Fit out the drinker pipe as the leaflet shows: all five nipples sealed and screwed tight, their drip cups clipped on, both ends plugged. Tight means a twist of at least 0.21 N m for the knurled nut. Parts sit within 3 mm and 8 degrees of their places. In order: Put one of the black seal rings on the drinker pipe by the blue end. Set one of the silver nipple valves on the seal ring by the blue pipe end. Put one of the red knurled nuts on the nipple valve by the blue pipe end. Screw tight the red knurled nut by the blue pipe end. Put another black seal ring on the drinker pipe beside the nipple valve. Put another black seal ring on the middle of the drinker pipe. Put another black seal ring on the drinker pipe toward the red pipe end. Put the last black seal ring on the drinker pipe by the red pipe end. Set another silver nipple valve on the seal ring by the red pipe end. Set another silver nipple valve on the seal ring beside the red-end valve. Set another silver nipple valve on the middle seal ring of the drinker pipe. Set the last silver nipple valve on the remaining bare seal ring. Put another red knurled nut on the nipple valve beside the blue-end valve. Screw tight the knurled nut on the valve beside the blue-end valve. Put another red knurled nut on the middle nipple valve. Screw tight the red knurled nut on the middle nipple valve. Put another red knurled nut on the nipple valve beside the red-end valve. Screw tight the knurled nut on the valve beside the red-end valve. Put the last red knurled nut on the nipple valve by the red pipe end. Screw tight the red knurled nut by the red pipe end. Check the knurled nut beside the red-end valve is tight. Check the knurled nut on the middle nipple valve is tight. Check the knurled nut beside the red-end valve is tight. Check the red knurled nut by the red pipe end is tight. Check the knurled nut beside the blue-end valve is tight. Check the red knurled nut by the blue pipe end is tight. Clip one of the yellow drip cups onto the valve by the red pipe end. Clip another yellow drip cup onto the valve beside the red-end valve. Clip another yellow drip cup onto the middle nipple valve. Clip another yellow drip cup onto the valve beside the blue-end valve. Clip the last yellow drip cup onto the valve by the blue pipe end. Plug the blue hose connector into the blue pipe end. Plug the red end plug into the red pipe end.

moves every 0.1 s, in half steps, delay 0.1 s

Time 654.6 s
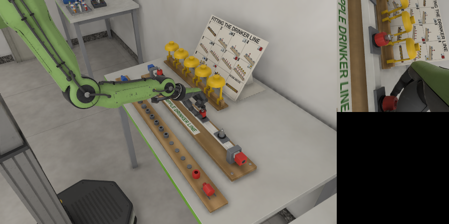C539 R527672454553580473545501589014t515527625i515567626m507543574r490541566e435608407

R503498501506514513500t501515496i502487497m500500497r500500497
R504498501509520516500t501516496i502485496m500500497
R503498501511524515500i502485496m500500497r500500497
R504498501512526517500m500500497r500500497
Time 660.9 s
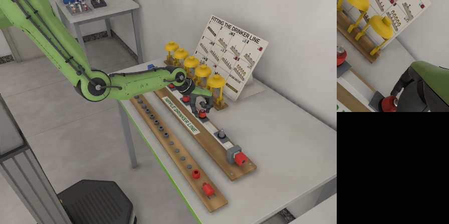C539 R527672454512597481585501553020t515522625i515571626m507544574r490540566e443605411

R496500501484470488500
R497502503485470486500
R495502504485470486500
R494502502485470484500
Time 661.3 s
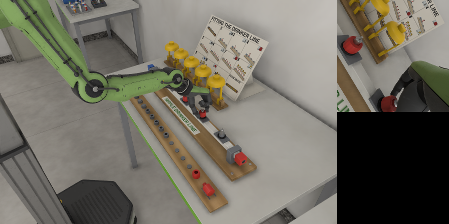C539 R527672454525593474572500570020t515522625i515571626m507544574r490540566e441606411

R494500502486470483500
R494504500486472483500
R494504500488472481500
R496502499488474481500
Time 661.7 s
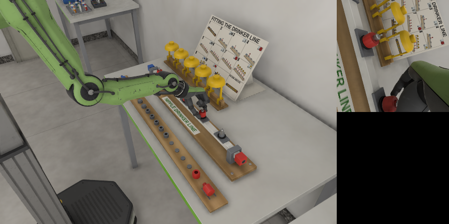C539 R527672454542586471556501583020t515522625i515571626m507544574r490540566e438607409

R496502499491480484500
R500500500495488491500
hold
hold
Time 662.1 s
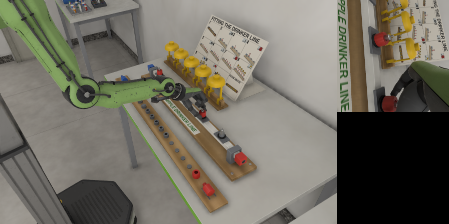C539 R527672454553580473545501589020t515522625i515571626m507544574r490540566e435608407

hold
Rt500506500i500493500
hold
Ri500493500
R498500501500500500500t500505500i500498499
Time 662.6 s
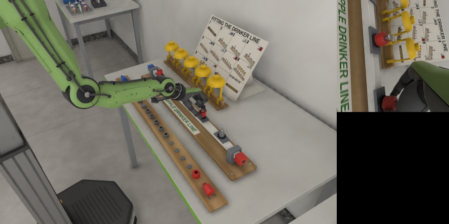C539 R527672454553580473545501589013t515527625i515567626m507544574r490540566e435608407

Rt500504499i501493498
Rt501510497i502487496m500500497r500500498
Rt502515495i503481494r500500497
Rt502515495m500500497r500500497
R500498500501504504500m500500497r500500497
R500498500505510509500m500500497r500500497
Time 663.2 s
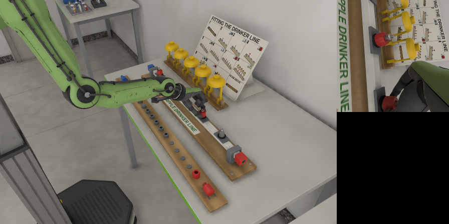C539 R527672454553580473545501589011t515529624i515565626m507544571r490540563e435608407

R502498499508518512500m500500497r500500497
R502498499511522515500m500500497r500500497
R504498501512524517500
R504498501512526517500m500500497r500501498
